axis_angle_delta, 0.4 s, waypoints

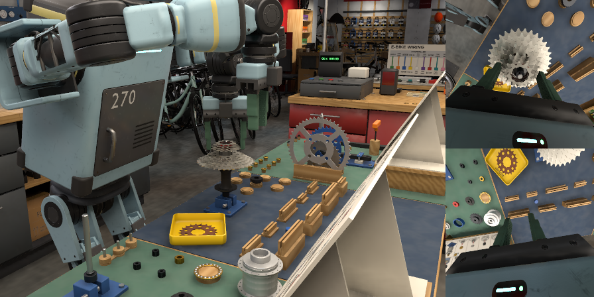R 498 -116 273, 0 0 -100, 0 100 0, 35. L 353 27 175, 1 0 -100, 88 47 1, 75. Camera 833 -931 451, -44 86 -26, 89 45 0

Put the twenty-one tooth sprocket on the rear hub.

right position: 0.0 0.0 0.0; gripper: 4.5
left position: 0.1 -0.1 -0.3; rotation: -0.19 0.91 -0.37 0.1; gripper: 6.5
